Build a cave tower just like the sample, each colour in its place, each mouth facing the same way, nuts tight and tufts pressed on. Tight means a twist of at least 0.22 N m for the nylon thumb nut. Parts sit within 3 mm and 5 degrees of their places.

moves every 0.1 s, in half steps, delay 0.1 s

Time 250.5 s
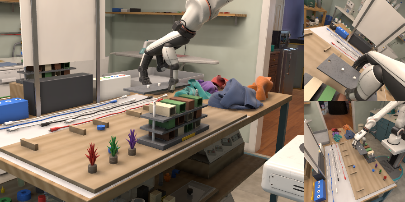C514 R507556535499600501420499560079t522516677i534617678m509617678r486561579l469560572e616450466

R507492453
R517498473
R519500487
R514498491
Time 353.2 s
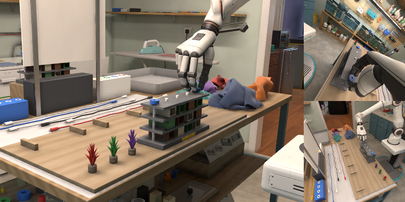C514 R540557545498600501438500421022t522544676i534588678m509587678r486557593l470555584e605456491

R501502498498488496500t500502500i500500499m500495500
Rt500502499i499496499m500501500
Rt500510497i498493498m500498498r500500498l500501498
Rt501516495i498489497m500495497r500500496l501500496
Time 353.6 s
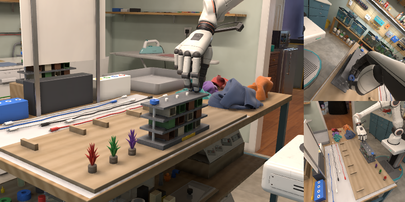C514 R540557545499600500443500418019t522545677i534586679m509583677r486557593l470556584e604457492

R503502500498512499500t502519494i498488496m499493497r500500496l501501496
R503500500500530500500r500500496l501501496
R503500500500560500500r500500496l501501496
R503500500500588500500r500501496
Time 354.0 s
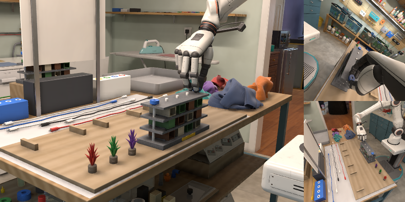C514 R540558545500600499424500435016t521546676i535585678m508582677r486557587l470557578e608455488

R503498500502596501500r500501496l500501497
R501498498503594502500r500501496l500501497
R501498498503584502500
R501498498503572502500r500501497l500501497
